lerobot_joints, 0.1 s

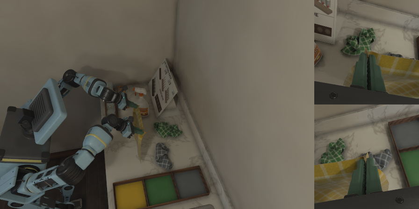R joints 149 19 -108 78 -101 65 64, 690 -97 322, 77 0 -64, 0 -100 0, 2. L joints 150 21 -108 79 -100 64 62, 690 116 323, 76 0 -64, 0 -100 0, 2. Torso joints 424. Base. Camera 584 -930 1396, 16 68 -71, 97 -22 1
{"right_j1.pos": 149.4, "right_j2.pos": 18.6, "right_j3.pos": -108.1, "right_j4.pos": 77.9, "right_j5.pos": -101.0, "right_j6.pos": 64.9, "right_j7.pos": 64.2, "right_grip.pos": 2, "left_j1.pos": 149.5, "left_j2.pos": 21.4, "left_j3.pos": -108.0, "left_j4.pos": 79.1, "left_j5.pos": -100.4, "left_j6.pos": 64.4, "left_j7.pos": 62.4, "left_grip.pos": 2, "t1.pos": 424.3, "forward.pos": 0.0, "left.pos": 0.0, "turn_left.pos": 0.0}

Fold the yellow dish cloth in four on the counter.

{"right_j1.pos": 149.4, "right_j2.pos": 18.6, "right_j3.pos": -108.2, "right_j4.pos": 77.9, "right_j5.pos": -101.1, "right_j6.pos": 64.9, "right_j7.pos": 64.2, "right_grip.pos": 2, "left_j1.pos": 149.5, "left_j2.pos": 21.4, "left_j3.pos": -108.1, "left_j4.pos": 79.1, "left_j5.pos": -100.4, "left_j6.pos": 64.5, "left_j7.pos": 62.4, "left_grip.pos": 0, "t1.pos": 424.3, "forward.pos": 0.2, "left.pos": 0.0, "turn_left.pos": 0.0}
